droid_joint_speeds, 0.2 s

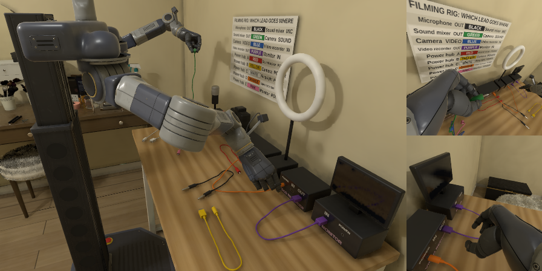R joints 56 82 -114 99 -148 84 -21, 525 -362 105, 50 0 -87, 0 -100 0, 17, tips 15 24 124, 15 69 125, 6 43 74, -10 40 66, -21 39 59. L joints 84 95 -67 82 139 -76 12, 457 306 432, -13 -75 -64, -99 17 0, 0, tips 16 -36 125, 16 -58 125, 6 -45 62, -10 -42 56, -22 -42 51. Torso joints 581. Base. Camera 131 -900 567, 27 87 -43, 96 -29 0

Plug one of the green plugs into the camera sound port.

[0.00, 0.00, 0.00, 0.00, 0.00, 0.00, 0.00, 0.82, 0.000, 0.000, 0.000, 0.000, 0.000, 0.000, 0.000, 0.000, 0.000, 0.000, 0.000, 0.000, 0.000, 0.000, 0.000, 0.01, 0.00, 0.00, 0.02, 0.00, 0.01, 0.00, 1.00, 0.000, 0.000, 0.000, 0.000, 0.000, 0.000, 0.000, 0.000, 0.000, 0.000, 0.000, 0.000, 0.000, 0.000, 0.000, 0.000, 0.000, 0.000, 0.00]
